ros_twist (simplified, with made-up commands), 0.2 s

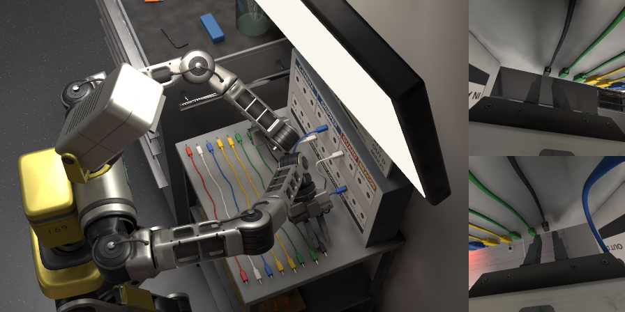R 547 -197 36, 15 -73 -67, 99 15 5, 22. L 508 196 35, -8 74 -67, -99 -11 0, 22. Base. Camera 123 -915 1603, 15 54 -83, 96 -28 -1

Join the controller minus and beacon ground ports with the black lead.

right_twist: {linear: {x: 0.003, y: 0.003, z: -0.012}, angular: {x: 0.00, y: 0.00, z: 0.00}}
right_gripper: {position: 0.022}
left_twist: {linear: {x: 0.000, y: 0.000, z: -0.013}, angular: {x: 0.00, y: 0.00, z: 0.03}}
left_gripper: {position: 0.022}
cmd_vel: {linear: {x: 0.000, y: 0.000}, angular: {z: 0.00}}
